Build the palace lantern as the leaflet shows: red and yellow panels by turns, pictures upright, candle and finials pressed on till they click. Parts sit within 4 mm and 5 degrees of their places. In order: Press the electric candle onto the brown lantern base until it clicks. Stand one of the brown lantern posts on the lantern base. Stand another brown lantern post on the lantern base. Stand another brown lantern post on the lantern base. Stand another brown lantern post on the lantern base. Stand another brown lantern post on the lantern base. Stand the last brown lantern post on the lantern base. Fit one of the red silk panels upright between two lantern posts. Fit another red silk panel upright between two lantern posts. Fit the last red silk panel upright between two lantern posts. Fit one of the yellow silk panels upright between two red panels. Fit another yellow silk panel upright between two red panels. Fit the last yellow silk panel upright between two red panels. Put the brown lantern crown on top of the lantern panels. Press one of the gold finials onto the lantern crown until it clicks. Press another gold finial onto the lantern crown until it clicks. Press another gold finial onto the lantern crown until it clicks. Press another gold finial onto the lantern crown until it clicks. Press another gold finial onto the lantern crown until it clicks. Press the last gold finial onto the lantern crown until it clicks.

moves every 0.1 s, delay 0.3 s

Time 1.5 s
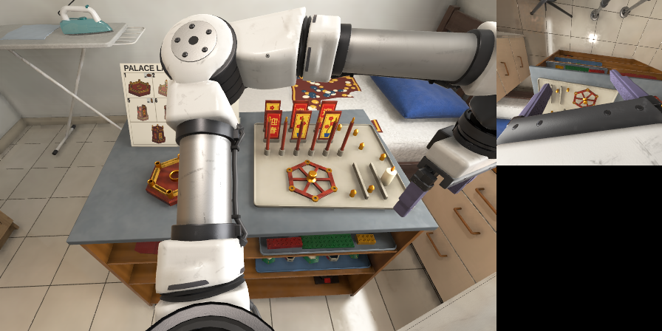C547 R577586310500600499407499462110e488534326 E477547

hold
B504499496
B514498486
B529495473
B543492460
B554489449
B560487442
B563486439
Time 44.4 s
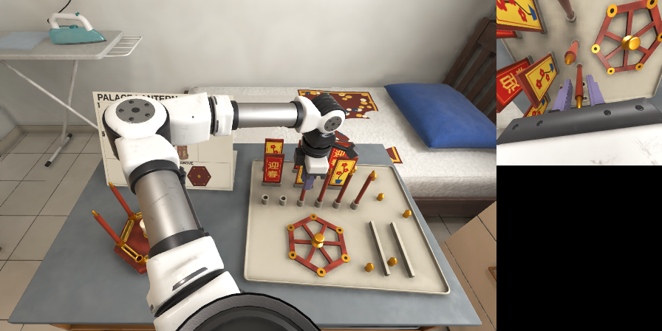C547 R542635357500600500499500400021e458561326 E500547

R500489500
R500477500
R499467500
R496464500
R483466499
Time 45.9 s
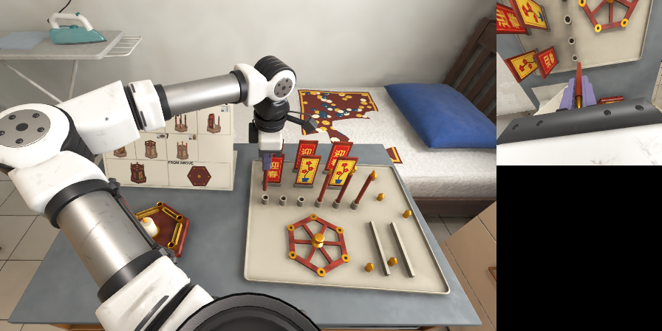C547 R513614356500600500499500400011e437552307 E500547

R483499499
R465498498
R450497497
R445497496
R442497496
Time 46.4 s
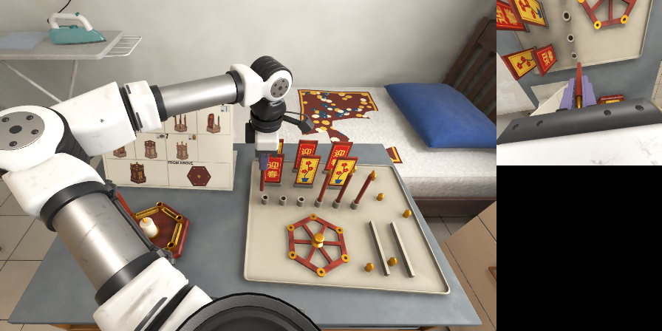C547 R509614355500600500499500400011e435552306 E500547

R441497496
R441497496
R441497496
R441497496
R441497496
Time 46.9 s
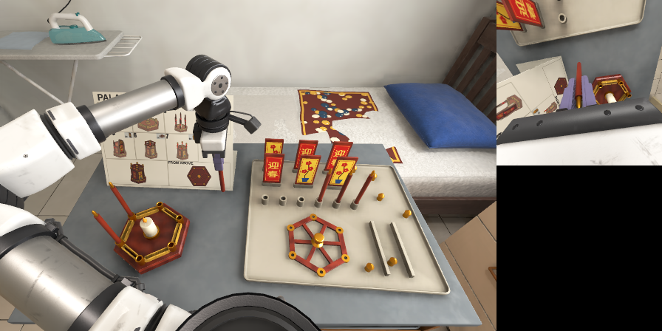C547 R481612354501600500499500400011e422555287 E500547

R442499496
R443502496
R450510496
R460518497
R477524498
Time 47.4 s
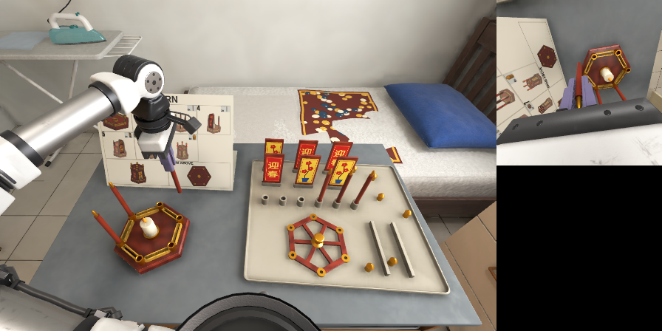C547 R451611352501600500499500400011e415557270 E500547

R491524500
R498517500
hold
hold
hold
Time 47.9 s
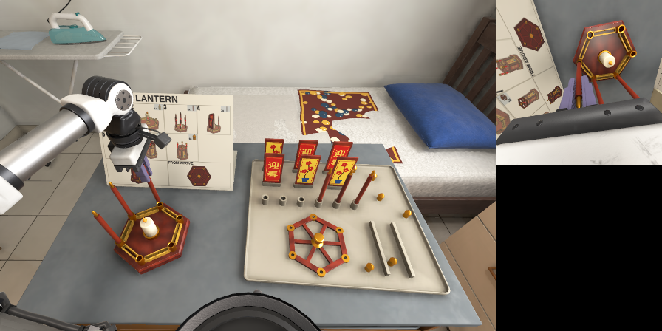C547 R437621351500600500499500400011e413563264 E500547

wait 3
R500504500
R499507499
R499509499
R499508500
R500510500
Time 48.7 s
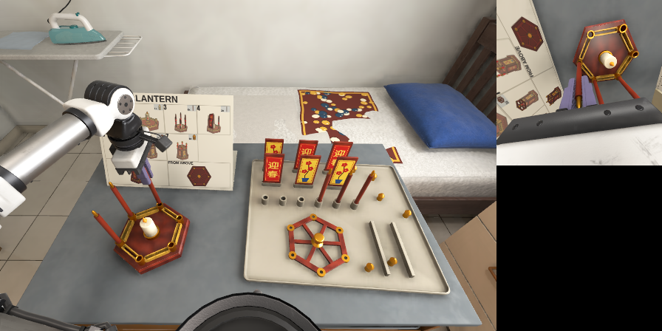C547 R437623351500600500499500400011e413564264 E500547

R500513500
R500514500
R500512500
hold
R500502500
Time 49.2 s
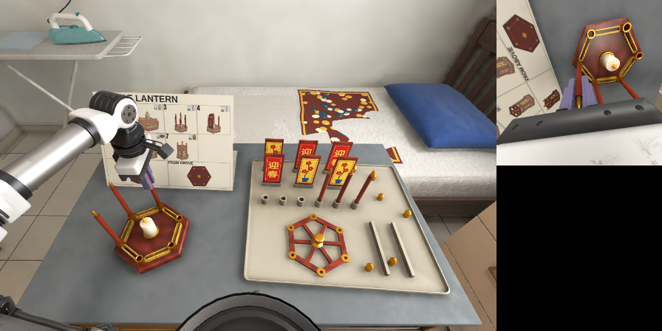C547 R437628351500600500499500400011e412566263 E500547

hold
hold
R500501500499500500515
hold
hold
hold
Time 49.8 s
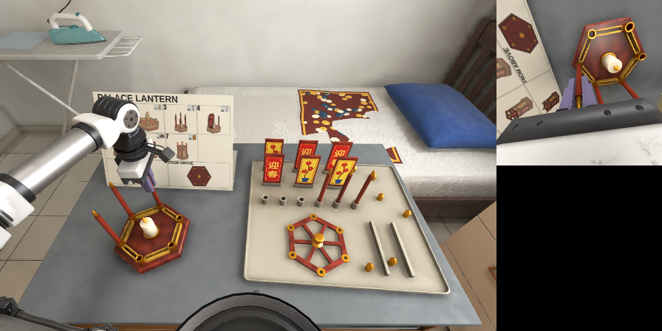C547 R437630351500600500499500400011e412568264 E500547

R500501500
hold
R500493500
R500480500
R500467500
R501458500
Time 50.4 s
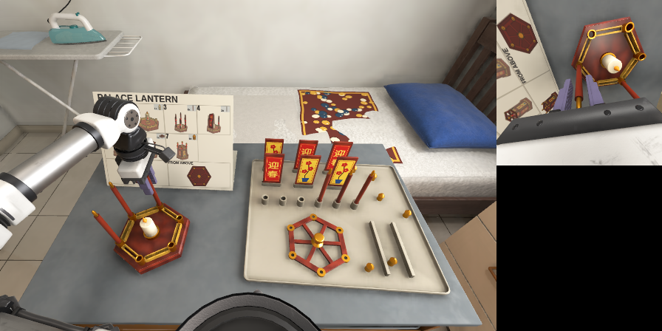C547 R437630351500600500499500400026e412568264 E500547

R504457500500500500504
R511461501
R525470502
R541480503
R553489503
